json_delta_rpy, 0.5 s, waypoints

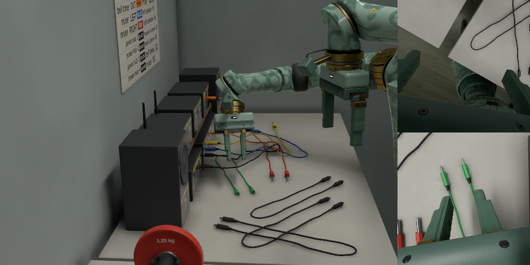R 548 -274 89, 8 49 -87, 99 -16 0, 30. L 471 213 302, 0 0 -100, 0 -100 0, 110. Base. Camera 934 1148 622, -19 -94 -30, -98 21 -4

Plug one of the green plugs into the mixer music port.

{"right": {"position": {"x": 15.5, "y": 42.4, "z": -55.0}, "rotation": {"roll": -0.2, "pitch": -0.2, "yaw": 6.2}}, "left": {"position": {"x": -0.6, "y": 0.0, "z": 0.4}, "rotation": {"roll": -0.1, "pitch": 0.0, "yaw": 0.0}}}
